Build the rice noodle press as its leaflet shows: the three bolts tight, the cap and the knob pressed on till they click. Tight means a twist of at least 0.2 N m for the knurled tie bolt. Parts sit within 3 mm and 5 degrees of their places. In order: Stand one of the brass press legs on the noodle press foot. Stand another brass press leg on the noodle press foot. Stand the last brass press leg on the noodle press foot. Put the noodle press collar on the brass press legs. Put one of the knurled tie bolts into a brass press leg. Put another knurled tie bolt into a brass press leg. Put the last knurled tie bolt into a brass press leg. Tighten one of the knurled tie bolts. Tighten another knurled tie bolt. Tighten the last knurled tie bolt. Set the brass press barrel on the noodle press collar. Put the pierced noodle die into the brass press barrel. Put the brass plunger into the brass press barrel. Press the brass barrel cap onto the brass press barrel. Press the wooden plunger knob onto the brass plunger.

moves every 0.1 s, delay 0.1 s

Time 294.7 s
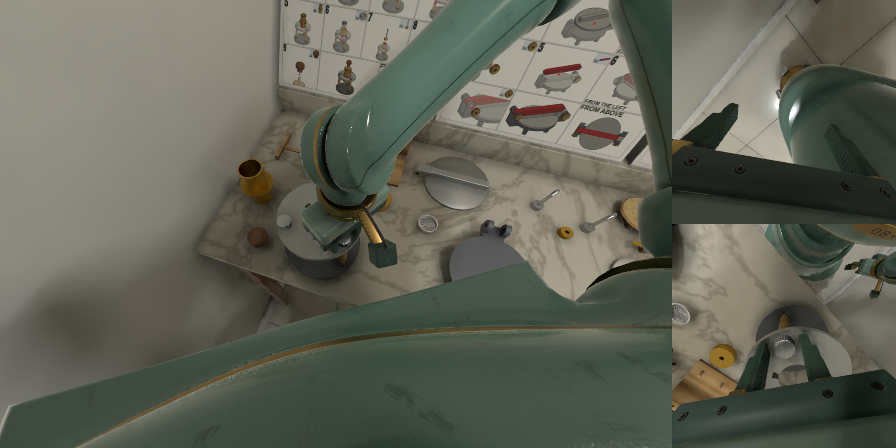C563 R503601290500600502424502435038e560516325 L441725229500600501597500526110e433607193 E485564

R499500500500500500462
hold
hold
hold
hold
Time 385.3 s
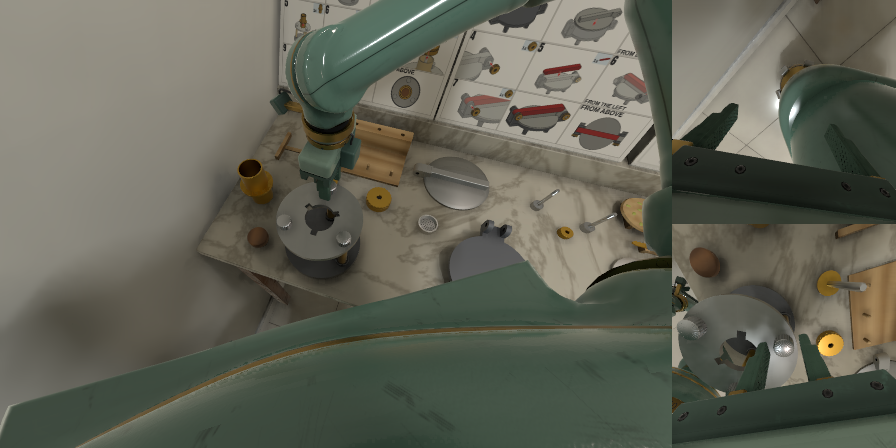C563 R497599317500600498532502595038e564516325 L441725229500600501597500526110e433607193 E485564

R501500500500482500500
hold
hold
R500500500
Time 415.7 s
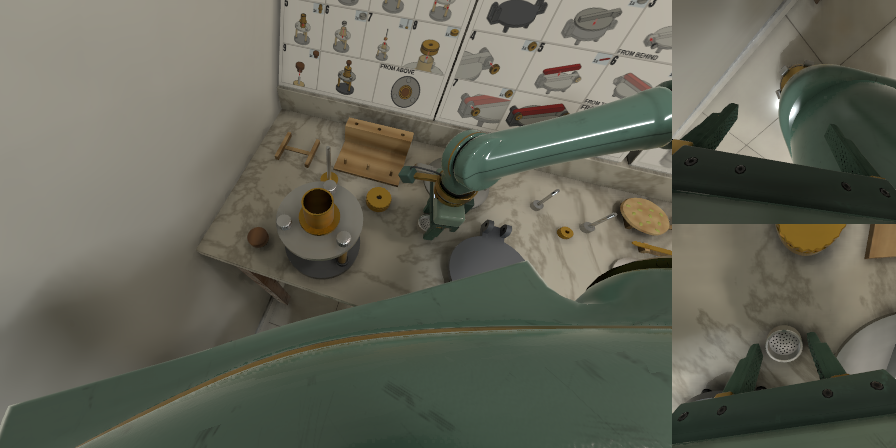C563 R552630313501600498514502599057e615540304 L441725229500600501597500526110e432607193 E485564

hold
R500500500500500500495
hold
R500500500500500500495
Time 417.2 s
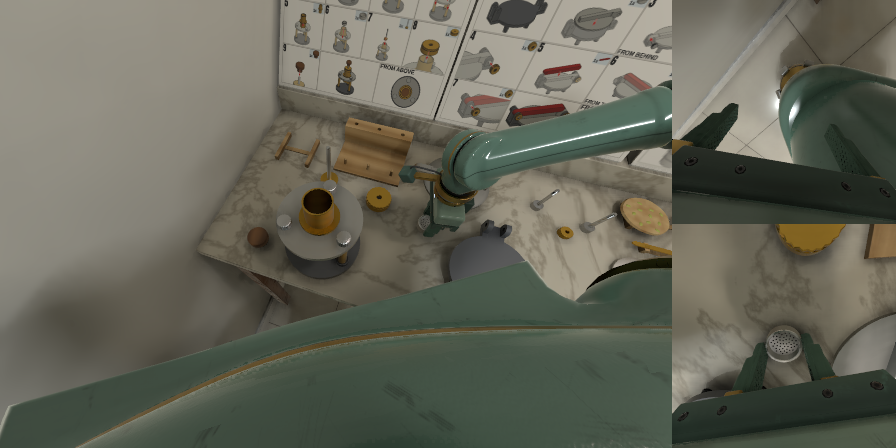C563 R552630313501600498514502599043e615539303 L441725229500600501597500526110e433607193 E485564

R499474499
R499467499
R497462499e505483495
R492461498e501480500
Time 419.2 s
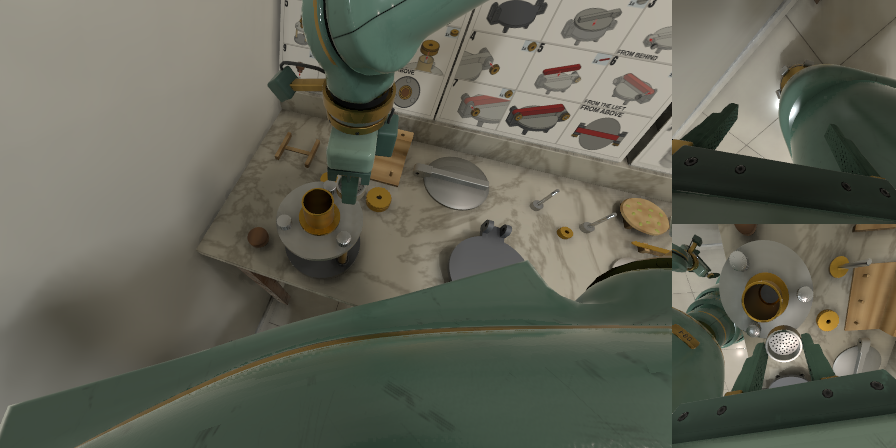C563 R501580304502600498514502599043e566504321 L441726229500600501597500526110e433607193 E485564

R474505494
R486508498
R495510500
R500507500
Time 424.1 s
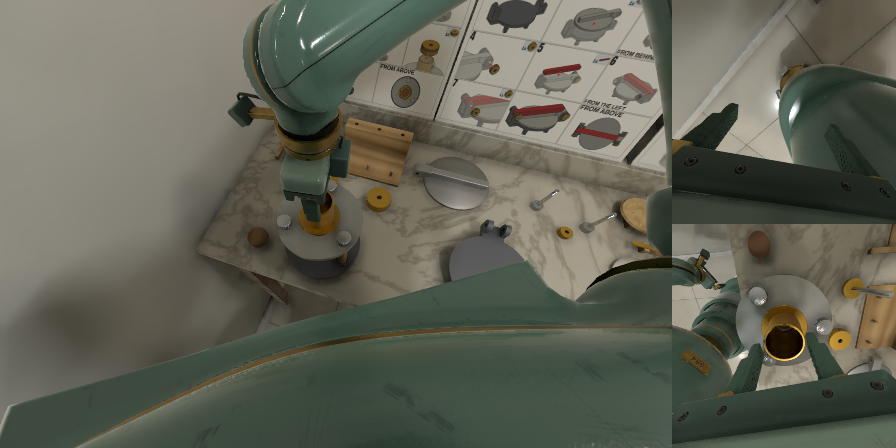C563 R492587302501600498514502599054e558508323 L441726229500600501597500526110e433607193 E485564

R500491502
R500489509
R501491517
R502495526
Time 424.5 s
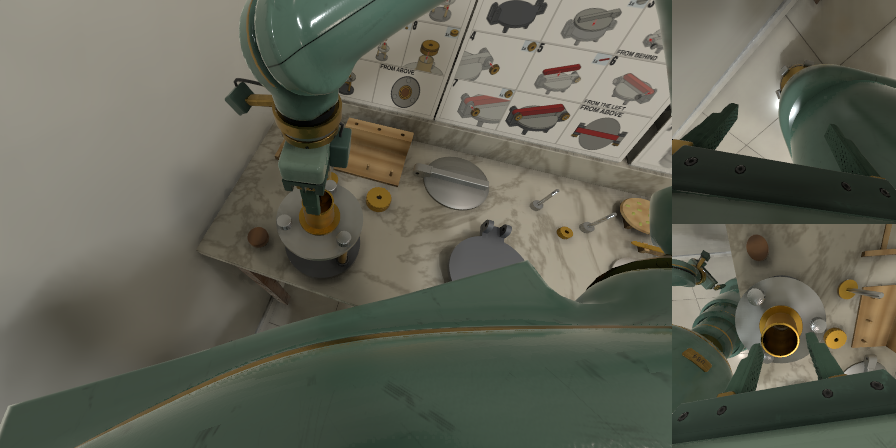C563 R492583306501600498514502599054e560507323 L441726229500600501597500526110e433607193 E485564

R502499532
R503503535
R503506534501500500495
R503510534
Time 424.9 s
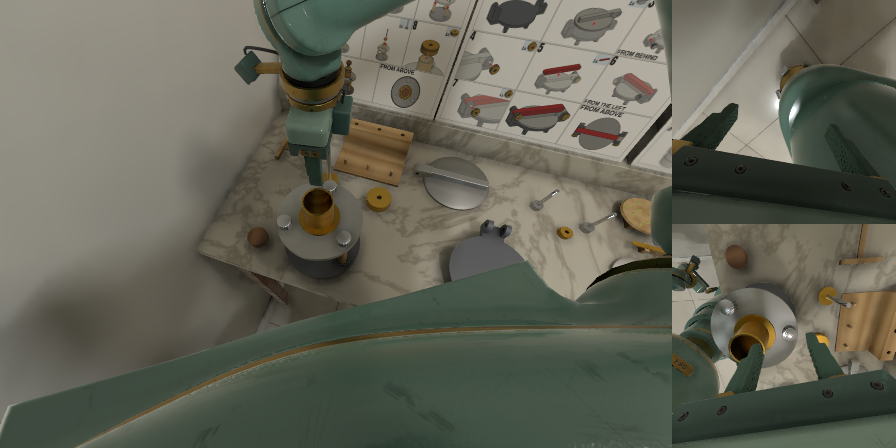C563 R493584318501600498514502599052e563509323 L441726229500600501597500526110e433607193 E485564

R503512534500500500495
R503512534
R502512534501500500495
R502516532
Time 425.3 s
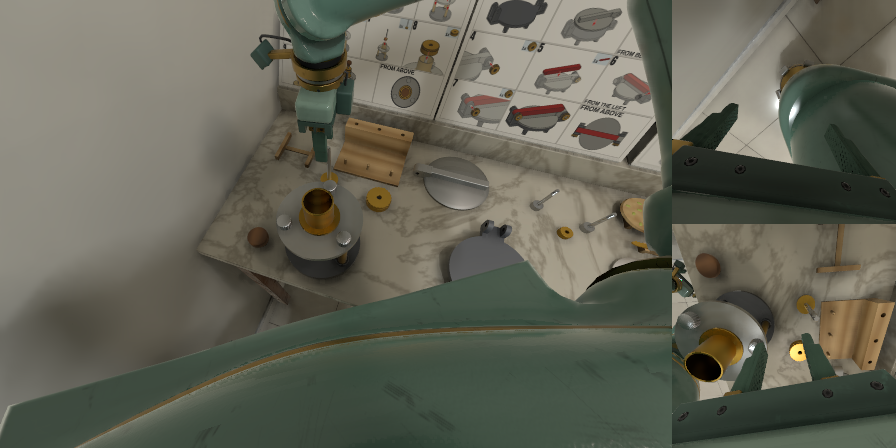C563 R494589334501600498514502599039e564517325 L441726229500600501597500526110e433607193 E485564

R502520529501500501495
R502527520
R502532511501500500496
R501531505
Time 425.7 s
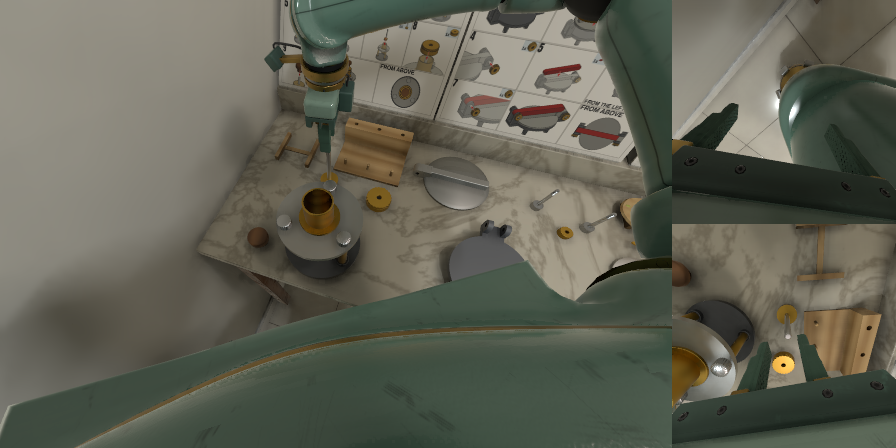C563 R495599343501600498514502599030e564523326 L441726229500600501597500526110e433607193 E485564

R500525502
R500518500
R500512499
hold
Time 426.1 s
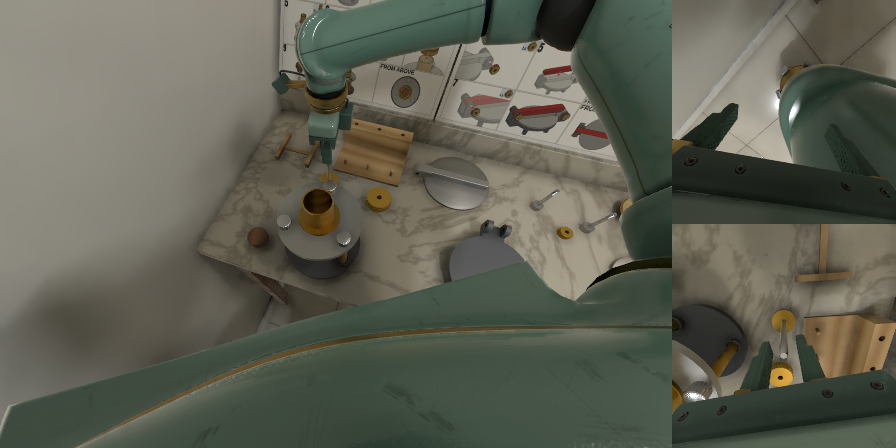C563 R495608344501600498514502599030e563530327 L441726229500600501597500526110e433607193 E485564

R500501500
hold
hold
R500500499500500500492
hold
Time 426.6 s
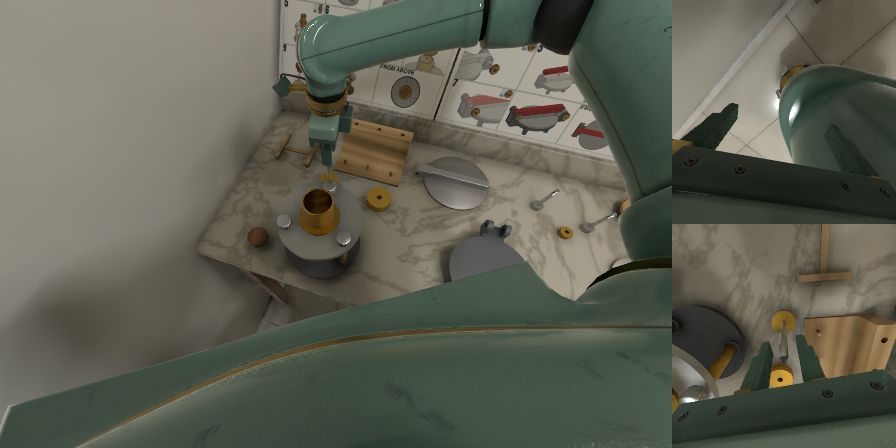C563 R495609344501600499514501599028e563531327 L441726229500600501597500526110e433607193 E485564

R500500500500500500494
R500499500
hold
R500499500500500500493
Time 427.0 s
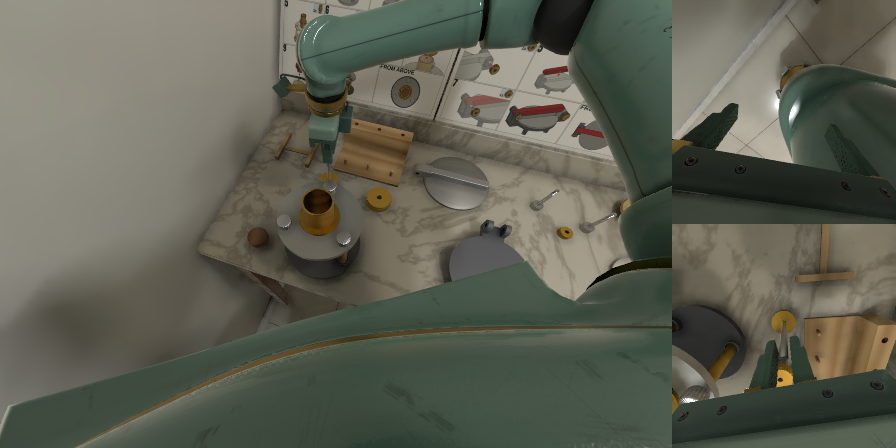C563 R495609344501600498514501599016e563531327 L441726229500600501597500526110e433607193 E485564

hold
R501500500500500500496
hold
hold
hold
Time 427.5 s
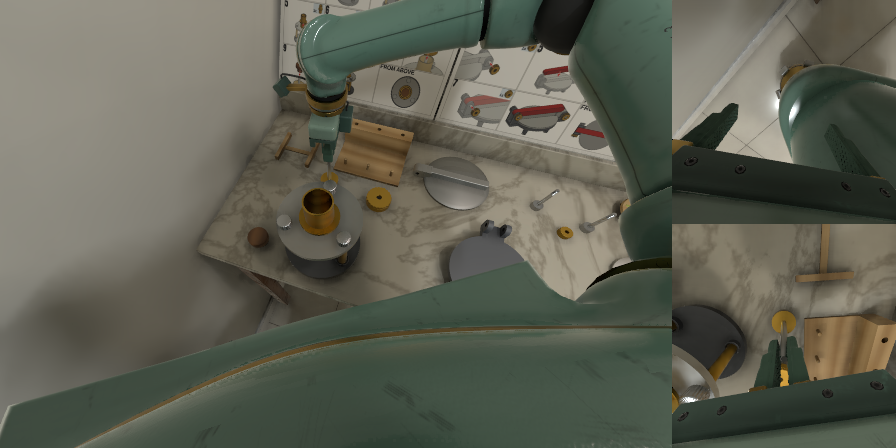C563 R495609344501600498514502599010e563531327 L441726229500600501597500526110e433607193 E485564

R500495499
R500490499
R499482499
R499475498
R499467499
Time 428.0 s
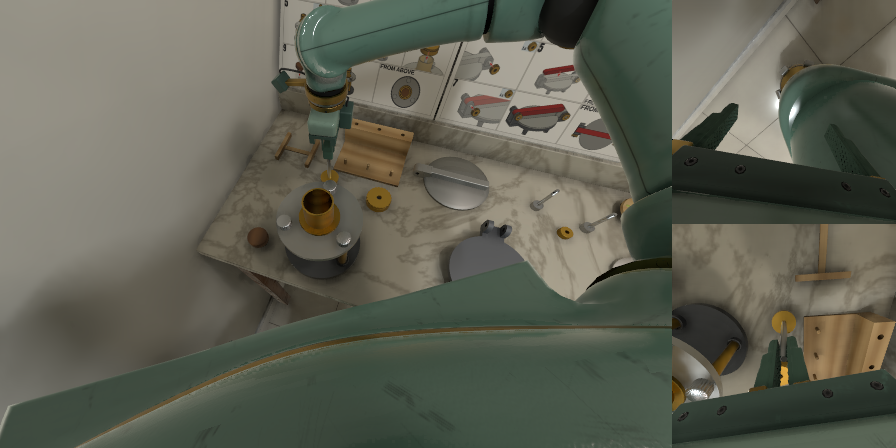C563 R495606344501600498514502599010e563529327 L441726229500600501597500526110e433607193 E485564

R499463499
R500461500
R500460501
R500459501
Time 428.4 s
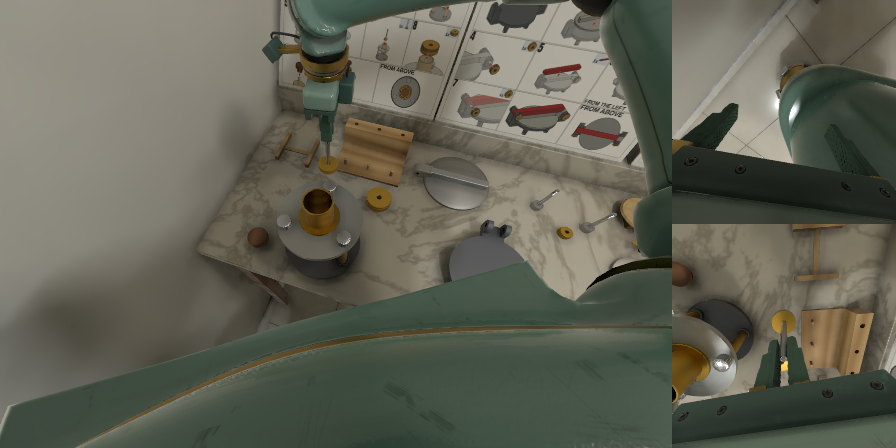C563 R495591343501600498514502599010e564521326 L441726229500600501597500526110e433607193 E485564

R500459501
R500460499
R500461495
R500464488
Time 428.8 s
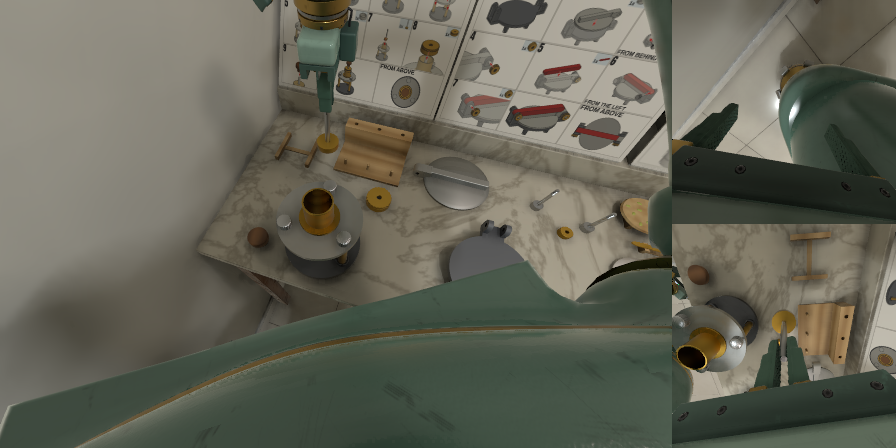C563 R495575344501600498514502599010e565511324 L441726229500600501597500526110e433607193 E485564

R499466482
R498473475
R497481468
R497490464
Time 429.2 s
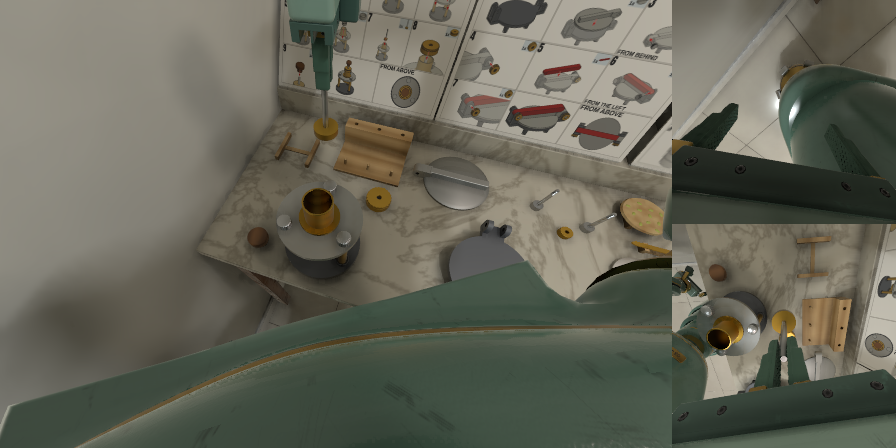C563 R495561337501600499514501599010e566502320 L441726229500600501597500526110e433607193 E485564

R497495461
R497498461
R496499460e497488494
R496499460e495486493
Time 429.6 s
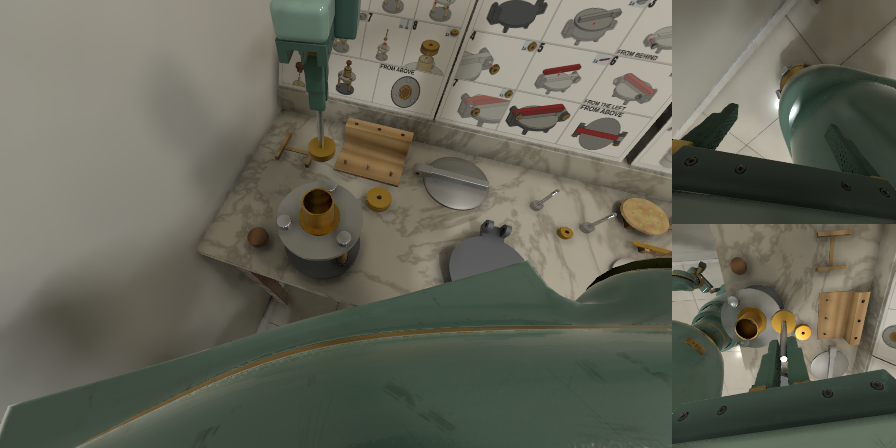C563 R494559321501600499514501599010e566497318 L441726229500600501597500526110e433607193 E485564

R497500462e494487493
R498503468
R498506475
R499508485
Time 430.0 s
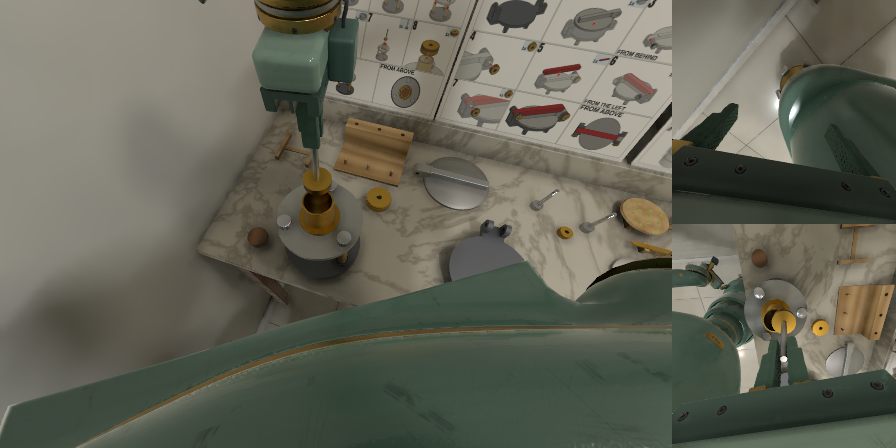C563 R492559306501600499514501599010e564492315 L441726229500600501597500526110e433607193 E485564

R500509493
hold
hold
R500499500
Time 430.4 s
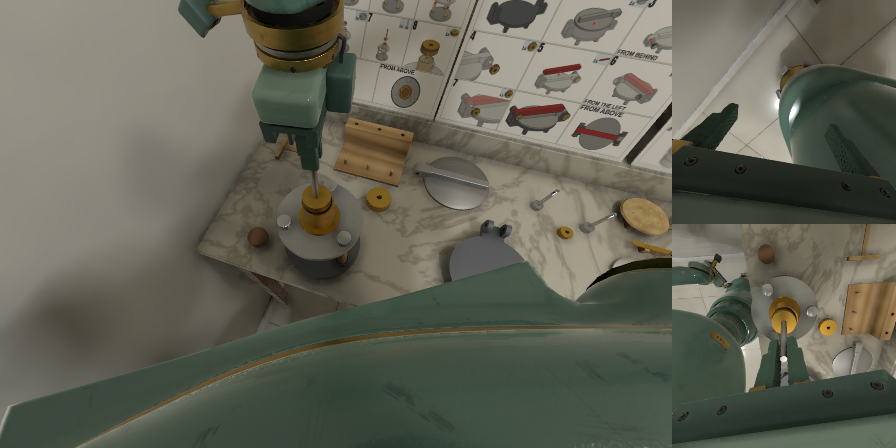C563 R492563302501600498514502599010e562492315 L441726229500600501597500526110e433607193 E485564

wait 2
R500500500
R500501501
R500501501
R500502500
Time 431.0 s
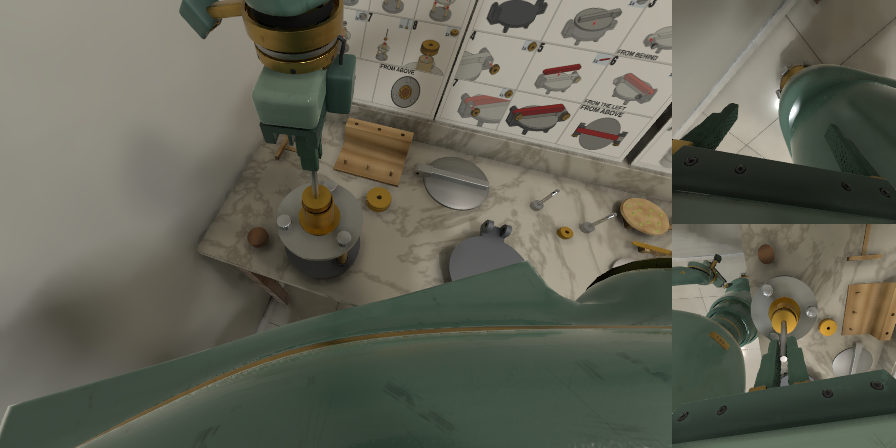C563 R492563302501600498514502599010e562493316 L441726229500600501597500526110e433607193 E485564

R500502499
R500503499
R500503499
R500504499
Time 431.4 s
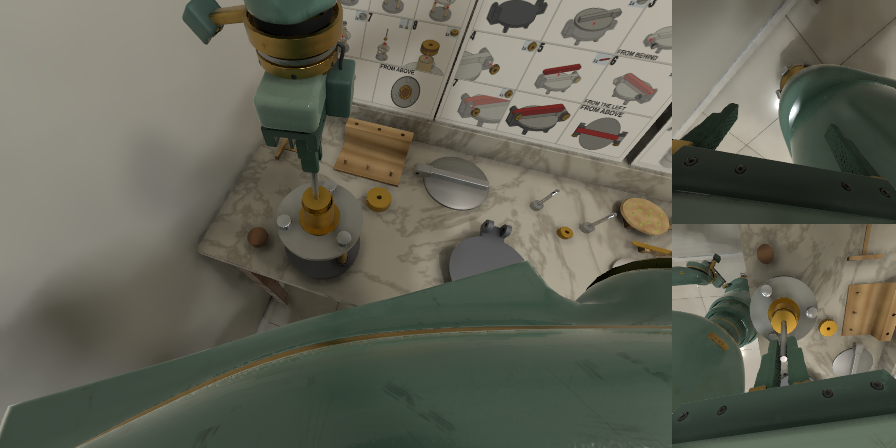C563 R492565302501600498514501599010e561493316 L441726229500600501597500526110e433607193 E485564

R500504500
R500505500
R500505499
R500504499
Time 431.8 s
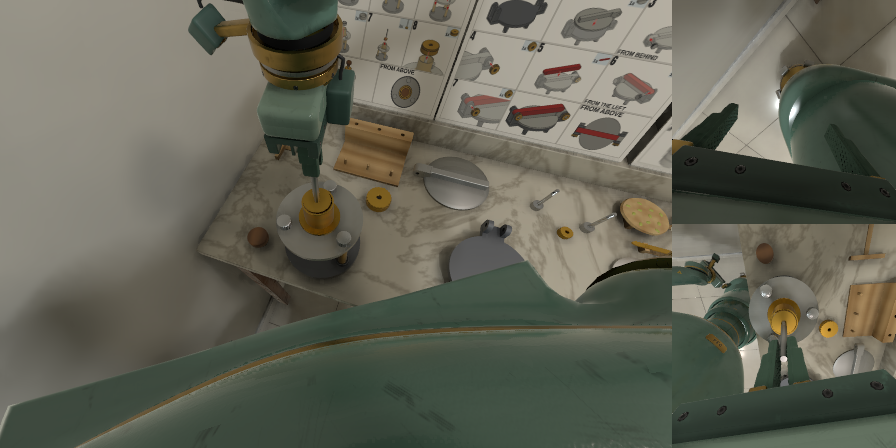C563 R492567302501600498514501599010e561495317 L441726229500600501597500526110e433607193 E485564

R500504500
R500505500
R500506500
R500505500
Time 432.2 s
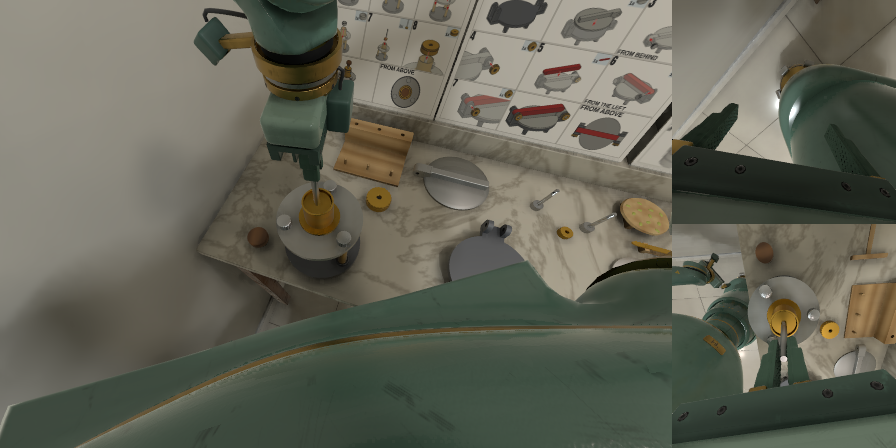C563 R492569302501600498514501599010e561496318 L441726229500600501597500526110e433607193 E485564

R500504499
R500504499
R500505500
R500505500
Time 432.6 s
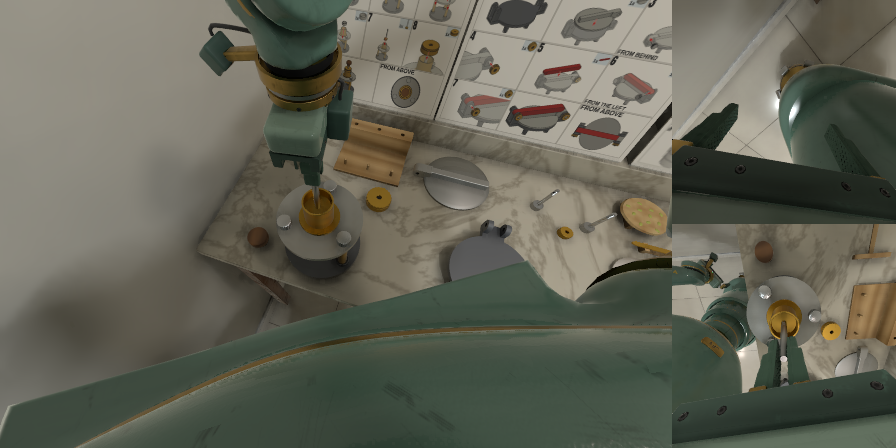C563 R492572302501600498514501599010e560497318 L441726229500600501597500526110e433607193 E485564

R500505500
R501505499
R500505499
R500505500
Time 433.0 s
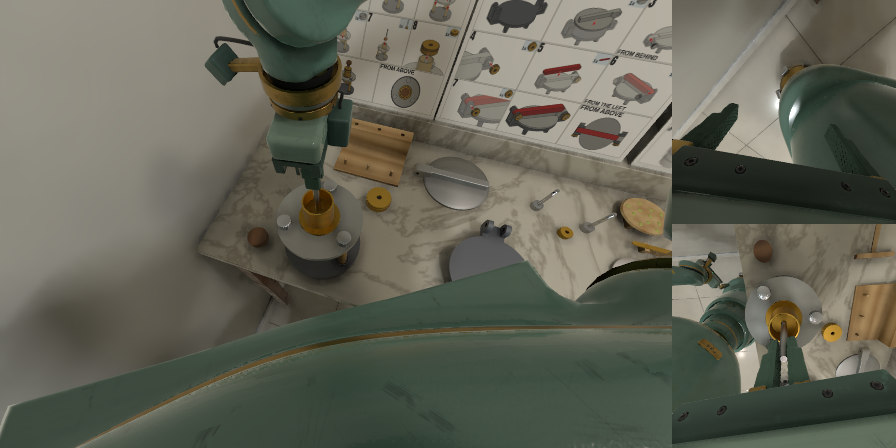C563 R492574302501600498514502599010e560499319 L441726229500600501597500526110e433607193 E485564

R500505500
R501505500
R500505500
R500504500
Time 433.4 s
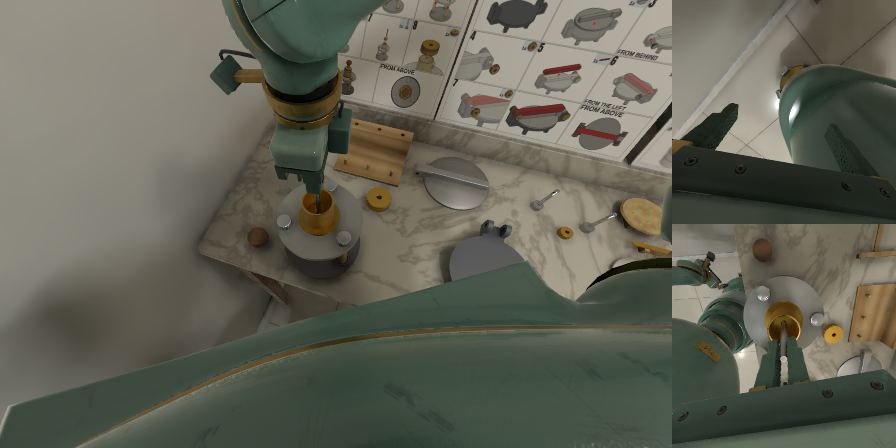C563 R492577302501600498514501599009e559501320 L441726229500600501597500526110e433607193 E485564

R500504499
R500505499
R500505499
R500505500
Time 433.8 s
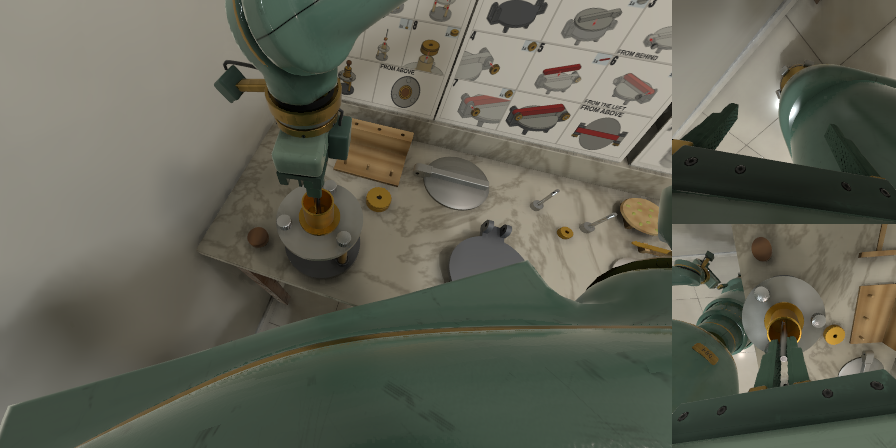C563 R492579302501600498514501599009e559502321 L441726229500600501597500526110e433607193 E485564

R500505500
R500505499
R500505499
R500505500
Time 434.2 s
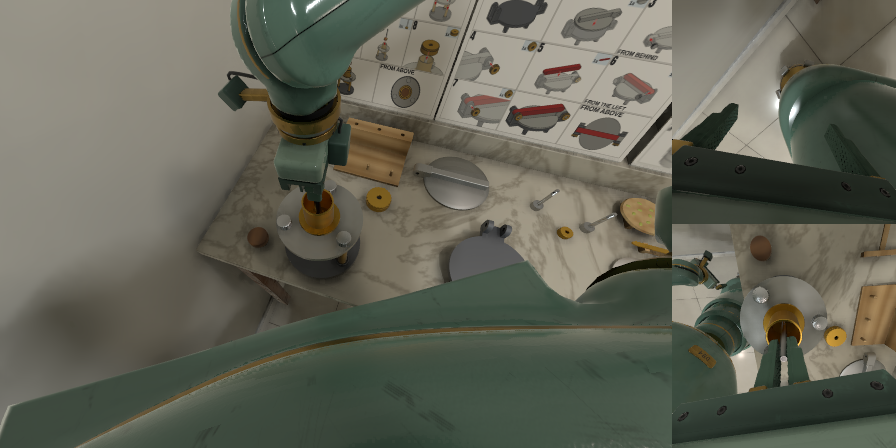C563 R492582302501600498514501599009e558503321 L441726229500600501597500526110e433607193 E485564

R500504500
R501503500
R501503499
R501503499
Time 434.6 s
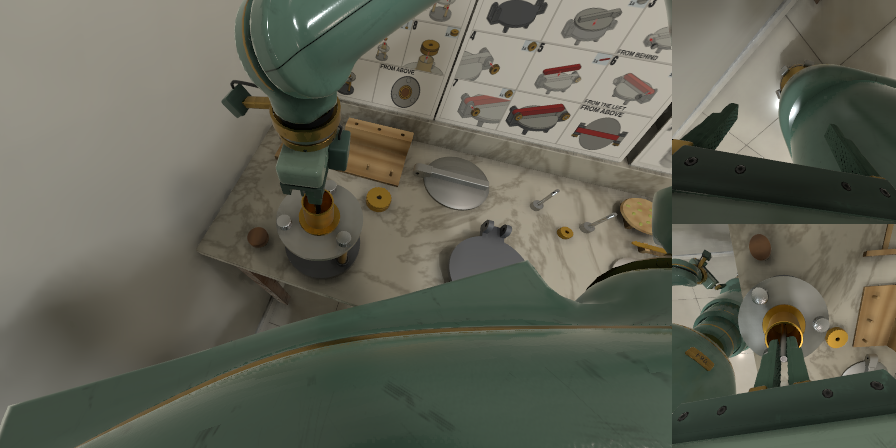C563 R492584302501600498514501599009e558505322 L441726229500600501597500526110e433607193 E485564

R500502500
R500502500
hold
R500499500
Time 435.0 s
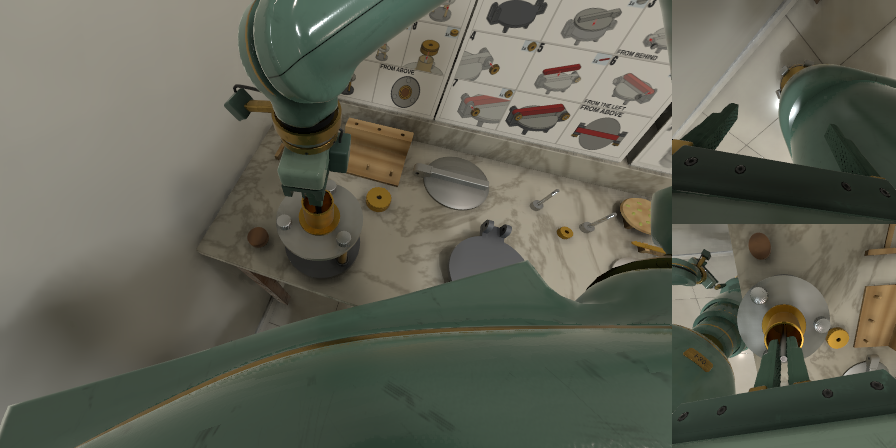C563 R492585303501600498514502599009e558505322 L441726229500600501597500526110e432607193 E485564

hold
hold
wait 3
R500500500500500500523
hold
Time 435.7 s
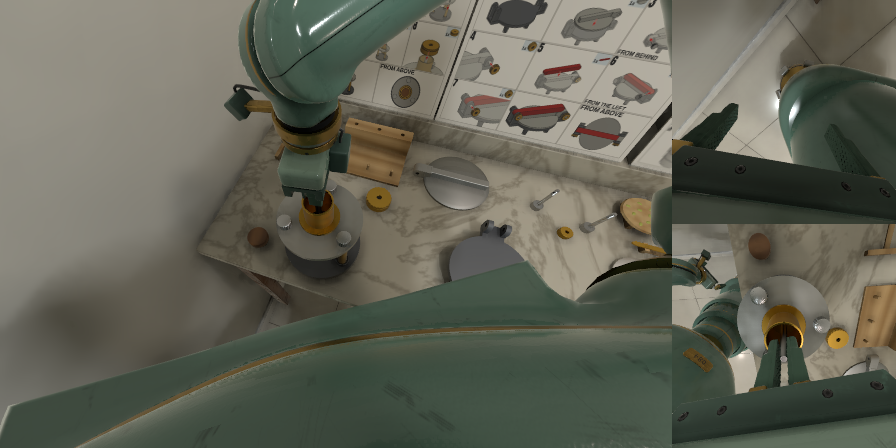C563 R492585302501600498514502599009e558505322 L441726229500600501597500526110e433607193 E485564

hold
hold
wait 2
R500494499
R499488499
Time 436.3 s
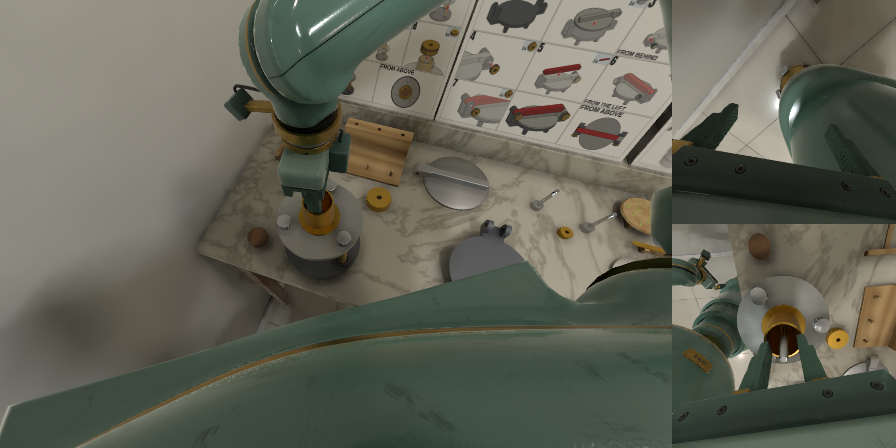C563 R492585303501600498514502599032e558505322 L441726229500600501597500526110e433607193 E485564

R499480500
R501475502
R510477508500498500500
R520483515500494500540
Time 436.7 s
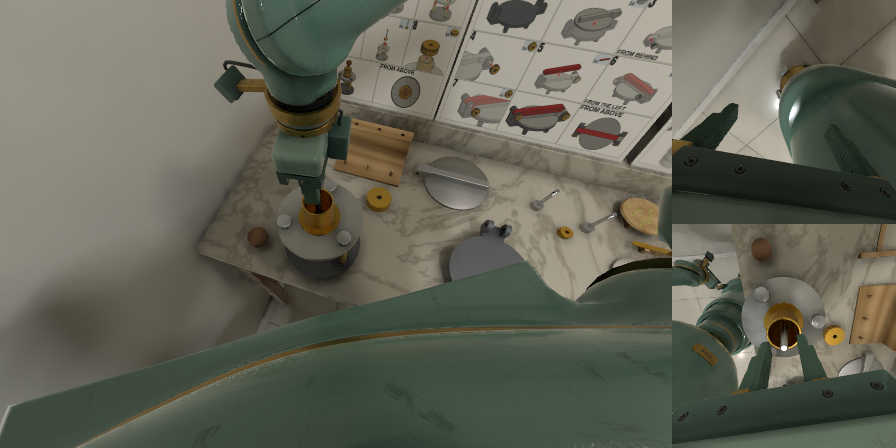C563 R492578303501600498514501599032e560501320 L441726229500600501597500526110e433607193 E485564

R528493522500489500540
R530501525500485500540
R531509526500482500513
R531514525500481499500
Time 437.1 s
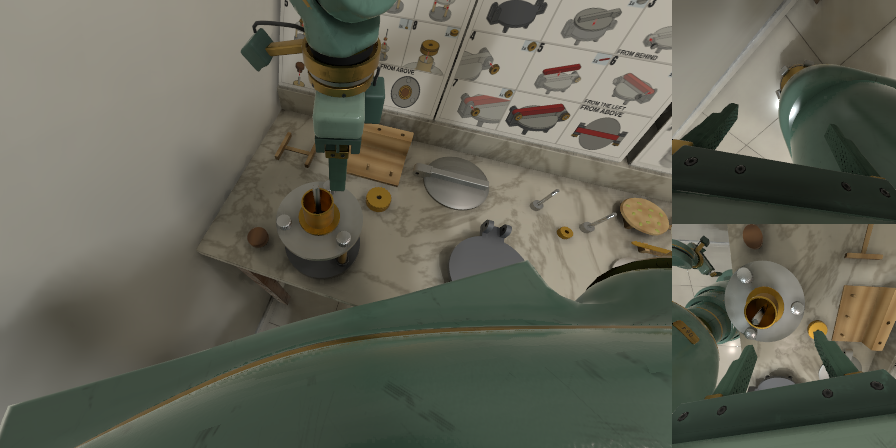C563 R502574311500600499500502600072e573503320 L441726229500600501597500526110e432607193 E485564

R530520523500482499500
R529524521500482499500
R527527520500482500500
R524528519501481500500
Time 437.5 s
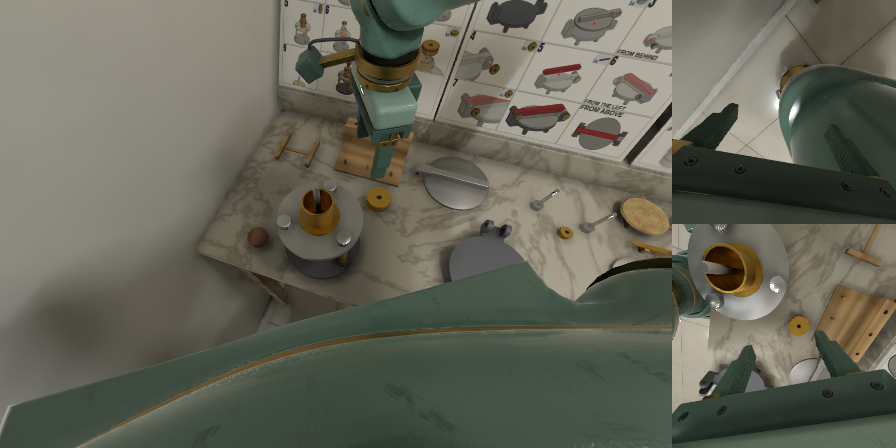C563 R514581321501600498473502596075e586514320 L441726229500600501597500526110e433607193 E485564

R519532517501481500500
R514536514501482500500
R511539509500482500500
R508540505500483500500
